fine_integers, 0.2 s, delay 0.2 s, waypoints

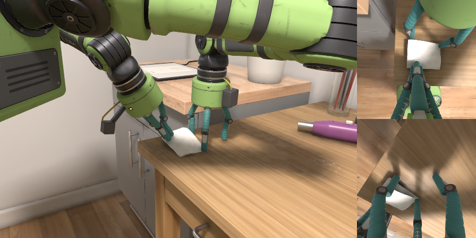R 367 -326 10, 5 3 -100, 53 -85 0, 78. L 324 -240 29, 38 -38 -85, -31 -91 27, 2. Camera -271 -408 286, 92 22 -33, 24 -97 1
36694,-32574,1030,-30045,-8528,-836,7834,32401,-23988,2929,27068,-3574,6265,202

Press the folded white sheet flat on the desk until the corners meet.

36681,-32508,907,-30032,-8583,-890,7773,33404,-23269,2528,27127,-3340,6314,0
